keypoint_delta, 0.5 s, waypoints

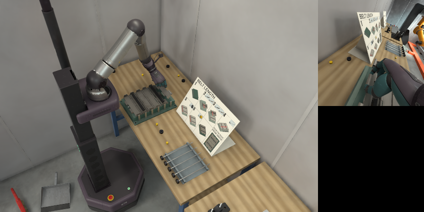R 39 1353 1379, 26 95 16, 53 0 -85, 18, tips 15 24 124, 15 69 125, 7 45 63, -10 43 56, -22 42 51. Base. Camera 1488, 0 75 66, 100 -1 0

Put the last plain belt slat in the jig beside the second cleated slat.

R523541513510499485492499510t502525492i503477492m500500500r500500500l501499501 B500500500
